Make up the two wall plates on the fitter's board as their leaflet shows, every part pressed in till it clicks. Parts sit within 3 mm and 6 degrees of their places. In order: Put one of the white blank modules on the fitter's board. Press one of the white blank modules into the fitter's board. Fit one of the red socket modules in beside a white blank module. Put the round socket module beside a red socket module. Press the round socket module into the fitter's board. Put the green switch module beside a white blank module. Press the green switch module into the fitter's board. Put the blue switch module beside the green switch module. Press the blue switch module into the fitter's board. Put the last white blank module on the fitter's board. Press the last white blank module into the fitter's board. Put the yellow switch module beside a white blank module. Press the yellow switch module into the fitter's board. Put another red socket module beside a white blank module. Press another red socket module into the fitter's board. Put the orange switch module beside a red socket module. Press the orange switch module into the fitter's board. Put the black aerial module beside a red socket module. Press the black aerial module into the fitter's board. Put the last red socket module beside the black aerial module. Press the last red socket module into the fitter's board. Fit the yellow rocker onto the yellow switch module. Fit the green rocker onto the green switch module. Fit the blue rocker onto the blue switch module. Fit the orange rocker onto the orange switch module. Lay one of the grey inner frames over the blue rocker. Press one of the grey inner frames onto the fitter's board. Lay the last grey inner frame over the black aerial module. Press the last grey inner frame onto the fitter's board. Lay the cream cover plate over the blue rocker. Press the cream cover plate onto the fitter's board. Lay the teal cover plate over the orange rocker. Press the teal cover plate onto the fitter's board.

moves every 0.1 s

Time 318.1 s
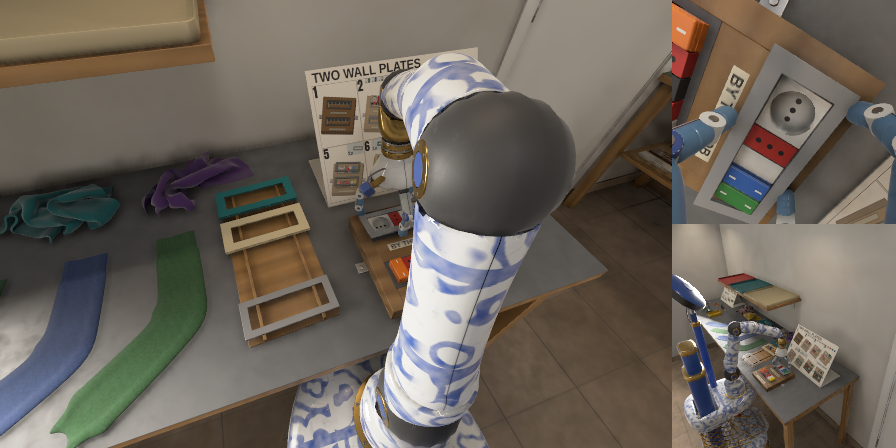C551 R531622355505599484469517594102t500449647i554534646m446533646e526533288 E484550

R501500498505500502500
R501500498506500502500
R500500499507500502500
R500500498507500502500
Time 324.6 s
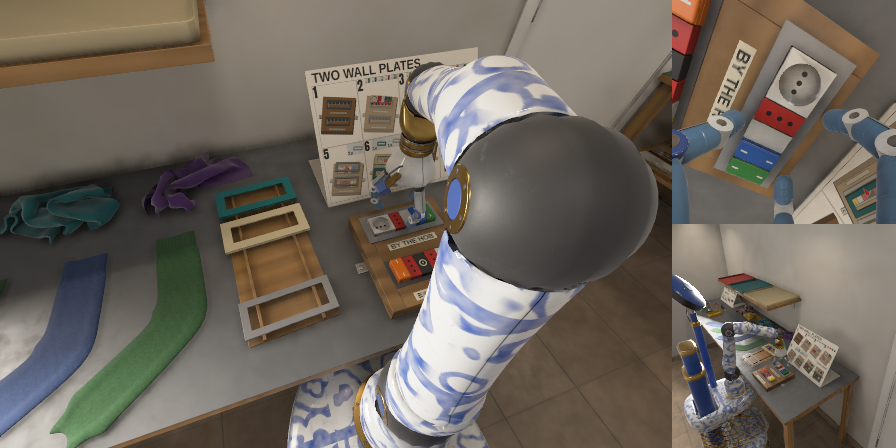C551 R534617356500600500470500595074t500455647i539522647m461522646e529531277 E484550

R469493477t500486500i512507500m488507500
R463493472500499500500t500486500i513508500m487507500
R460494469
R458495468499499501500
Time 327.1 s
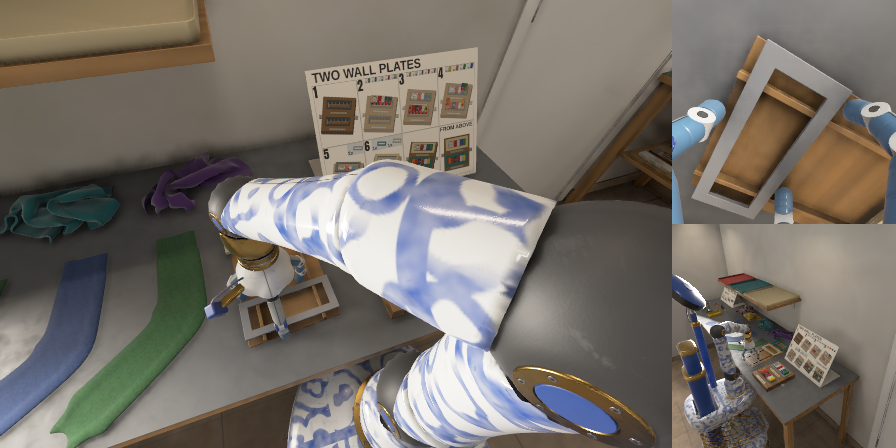C551 R474630309501600500464500593108t500438647i554531647m446531647e529531262 E484550

hold
hold
Rt500506501
hold
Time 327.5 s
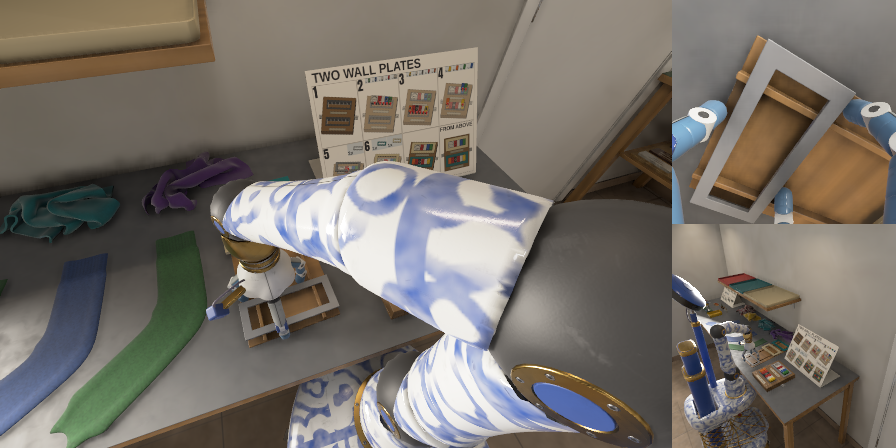C551 R474630309500600500464500593106t500441647i554531647m446531647e529531262 E484550

Rt500506501
Rt500506500
Rt500506500
Rt500506500
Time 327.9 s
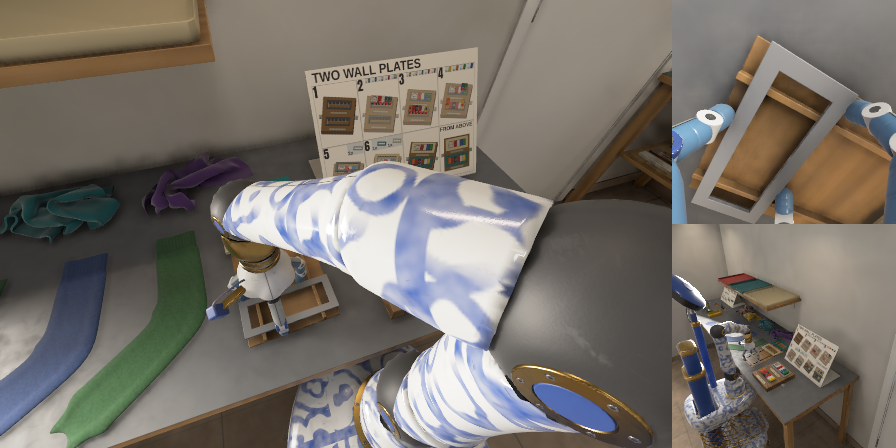C551 R474630309500600500464500593103t500446648i554532647m446531647e529531262 E484550

Rt500506500
Rt500506500
Rt500506500
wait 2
R500492500i499498500m501498500
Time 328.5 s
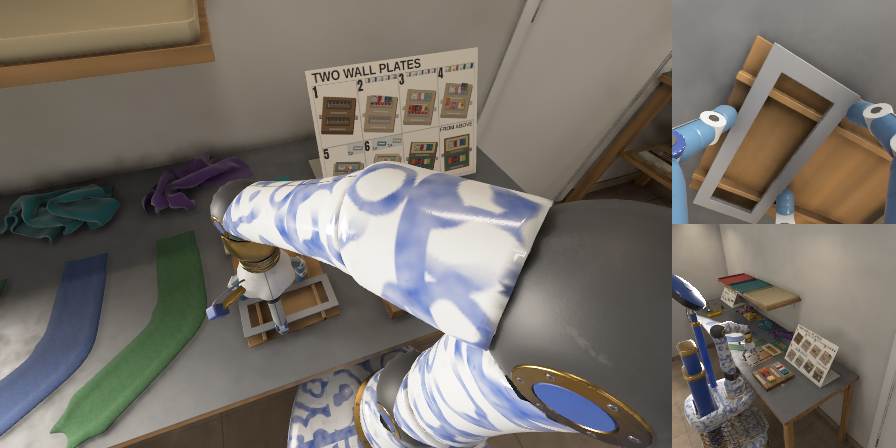C551 R474630309500600500464500593103t500448648i554533647m446533646e529531262 E484550

R500484500
R500482500
R500485500
R500491500
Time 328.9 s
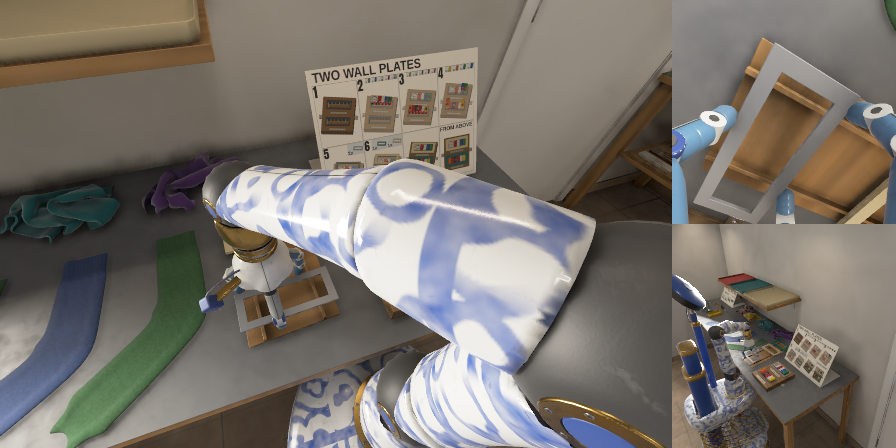C551 R473623309500600500464500593102t500448648i554533647m446533646e531532259 E484550

hold
hold
hold
R511496504499500500500
R524491509
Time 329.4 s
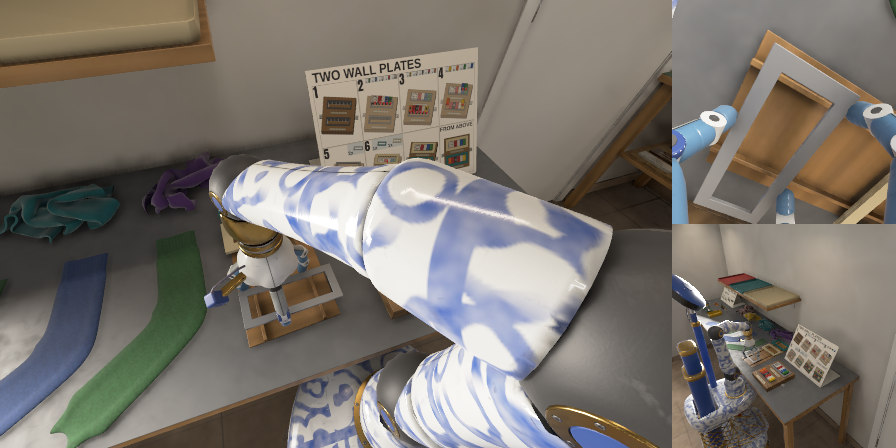C551 R477621310500600499464501593102t500448648i554533647m446533646e532532258 E484550

R536487512498501499500
R544485515497501498500
R548485517497501498500
R550487517497501498500
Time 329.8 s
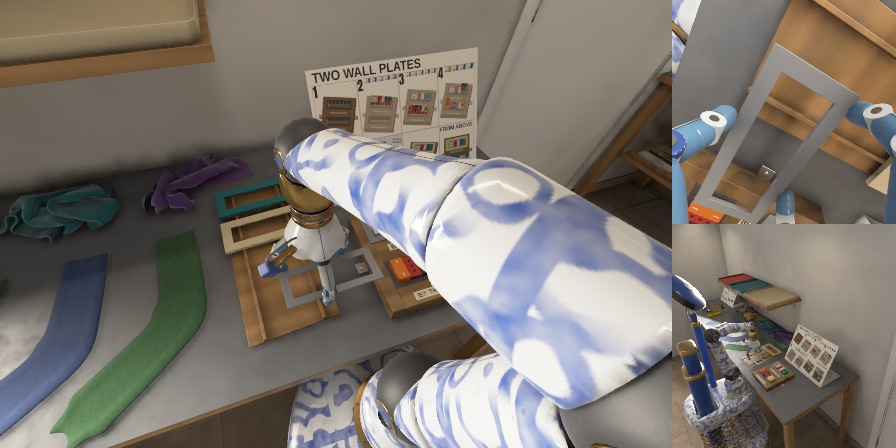C551 R496615317501600495465505594102t500448648i554533647m446533646e536533252 E484550

R552491517497501497500
R552495517497501497500
R552498517497502497500
R552502516497502496500
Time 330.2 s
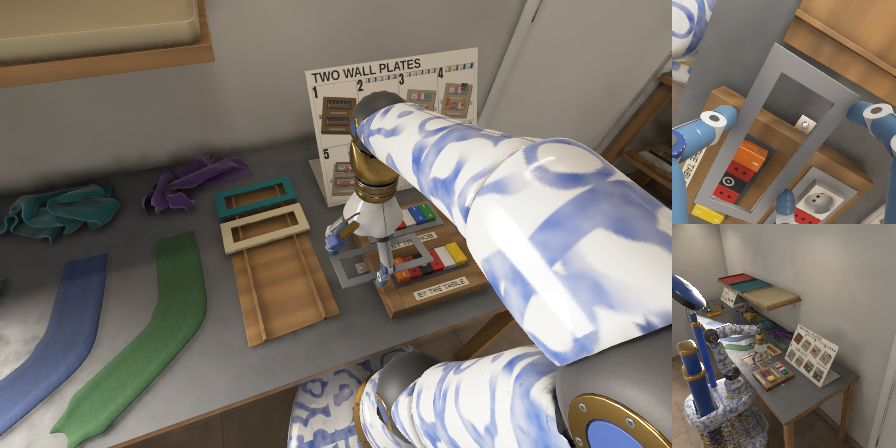C551 R519613324503599490467510594102t500448648i554533647m446533646e536533252 E484550

R551506514496501496500
R547508512496501496500
R538508509497501496500
R527507505
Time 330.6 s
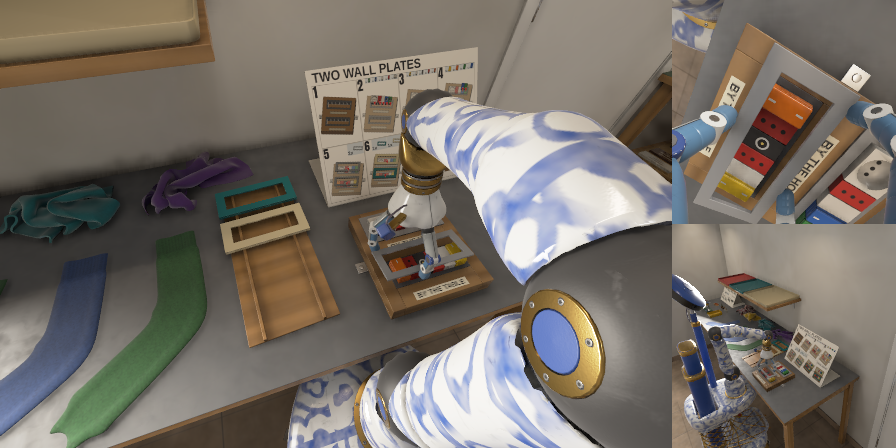C551 R537617328506599485469517594102t500448648i554533647m446533646e534532259 E484550

R515504502
R505501501500500498500
hold
R500500500
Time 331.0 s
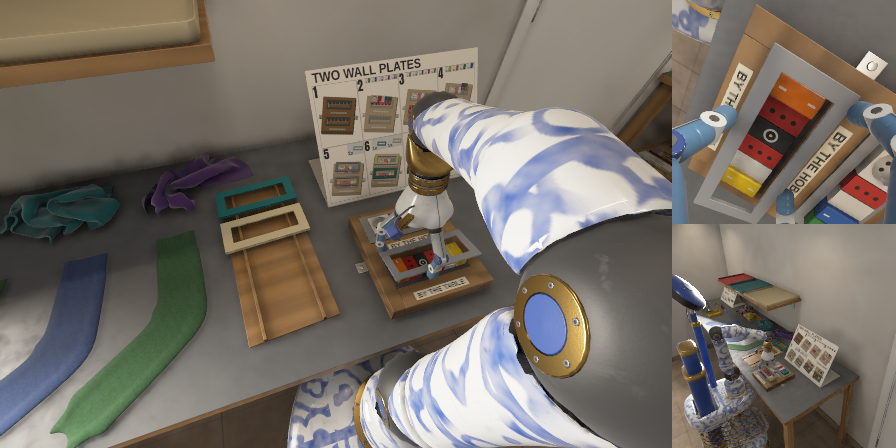C551 R539617328508598484469517593102t500448648i554533647m446533646e534532260 E484550

hold
R500503500
R500506500
R500506500
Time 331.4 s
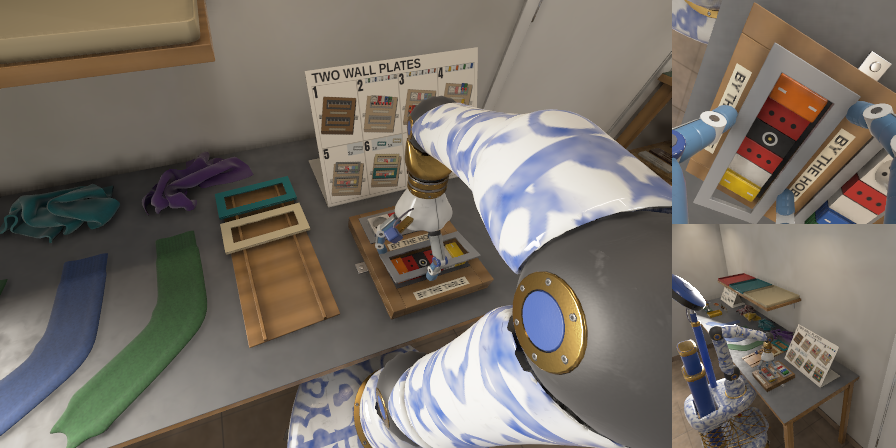C551 R539619328508598484469517593102t500448648i554533647m446533646e534532260 E484550

R500505500
R500503500
R501501500
R501501501
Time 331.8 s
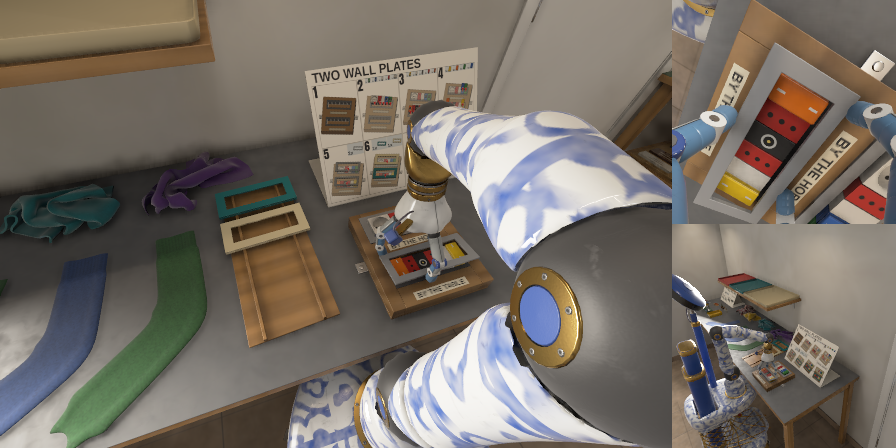C551 R540620328508598485469517594102t500448648i554533647m446533646e534532261 E484550

R502501501
R502502500499500501500
R501504500499500503500
R500503500
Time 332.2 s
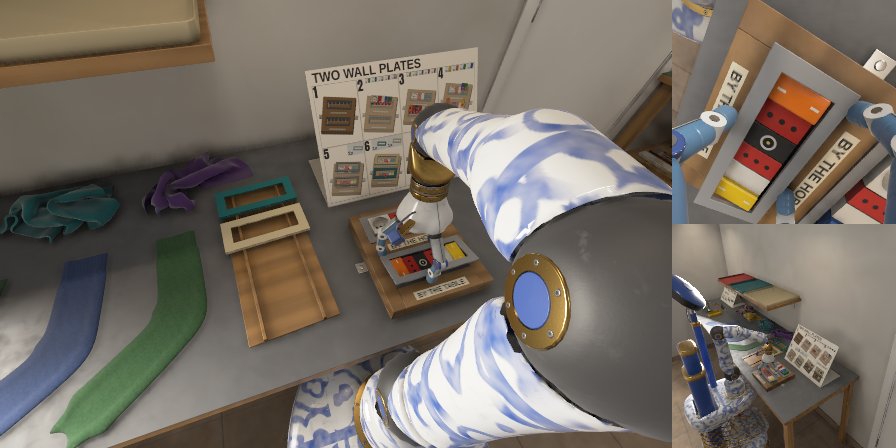C551 R540622328506598483469517593102t500448648i554533647m446533646e533531262 E484550

R500501499
R501500498
R501500498
R500500498502500501500
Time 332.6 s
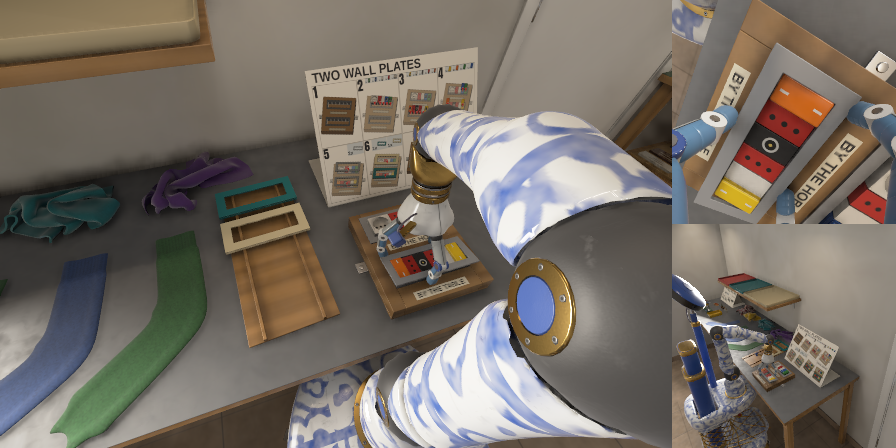C551 R540622328505599484469517593102t500449648i554534646m446533646e534531261 E484550

R500500499505500502500
R501500499507500502500
R501500498507500502500
R501500498507500502500
